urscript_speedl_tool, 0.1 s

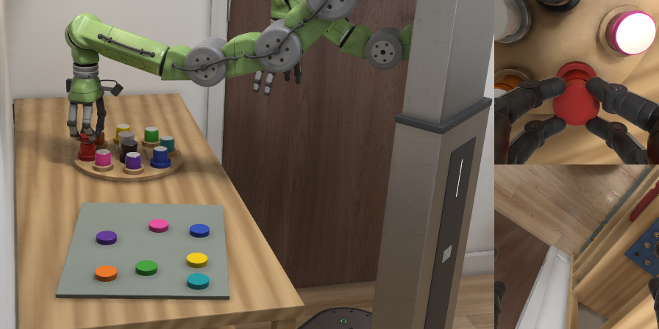R 117 662 2167, 0 100 0, -60 0 -80, 126, tips 18 -74 147, 18 74 147, -18 74 147, -18 -74 147. L -352 727 1879, 0 100 0, -24 0 -97, 16, tips 20 15 145, 18 -17 145, -18 -17 145, -18 16 145. Base. Camera 802, 2 39 92, 100 -5 0

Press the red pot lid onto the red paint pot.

speedl(in_tool([0.000, 0.000, 0.000, 0.00, 0.00, 0.00]), a=5) # right
rq_move(0) # right
set_thumb([0.000, 0.000, 0.000]) # right
set_index([0.000, 0.000, 0.000]) # right
set_middle([0.000, 0.000, 0.000]) # right
set_ring([0.000, 0.000, 0.000]) # right
speedl(in_tool([0.000, 0.000, 0.020, 0.00, 0.00, 0.00]), a=5) # left
rq_move(253) # left
set_thumb([0.000, 0.000, 0.000]) # left
set_index([0.000, 0.000, 0.000]) # left
set_middle([0.000, 0.000, 0.000]) # left
set_ring([0.000, 0.000, 0.000]) # left
set_base([0.000, 0.000, 0.00])
